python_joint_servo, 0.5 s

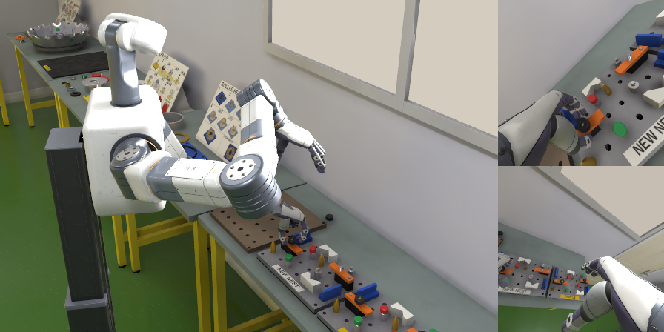R joints 108 50 -81 128 -103 93 -103, 460 -150 454, 0 0 -100, 100 0 0, 96, tips 15 -12 123, 21 106 124, 4 106 125, -13 107 122, -28 104 102. L joints 20 22 -46 103 -1 -79 58, 521 109 61, 1 -1 -100, -99 -16 -1, 37, tips 15 -21 124, 24 -72 125, 6 -72 125, -10 -40 66, -22 -39 59. Torso joints 888. Base. Camera 133 -1459 1126, 14 88 -44, 99 -16 -1
right.servo_j([1.886, 0.871, -1.416, 2.241, -1.799, 1.623, -1.794])
right.gripper.move(0.096)
right.move_thumb(0.015, -0.012, 0.123)
right.move_index(0.021, 0.106, 0.124)
right.move_middle(0.004, 0.106, 0.125)
right.move_ring(-0.013, 0.107, 0.122)
right.move_little(-0.028, 0.104, 0.102)
left.servo_j([0.356, 0.387, -0.806, 1.795, -0.016, -1.385, 1.012])
left.gripper.move(0.037)
left.move_thumb(0.015, -0.021, 0.124)
left.move_index(0.024, -0.072, 0.125)
left.move_middle(0.006, -0.072, 0.125)
left.move_ring(-0.010, -0.040, 0.066)
left.move_little(-0.022, -0.039, 0.059)
torso.move(0.888)
base.move(0.000, 0.000, 0.000)

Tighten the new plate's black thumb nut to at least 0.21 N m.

right.servo_j([1.886, 0.871, -1.416, 2.242, -1.799, 1.623, -1.792])
left.servo_j([0.422, -0.022, -0.661, 1.437, -0.427, -1.969, 1.732])
left.gripper.move(0.031)
left.move_thumb(0.015, -0.026, 0.124)
left.move_index(0.024, -0.068, 0.125)
left.move_middle(0.006, -0.068, 0.125)
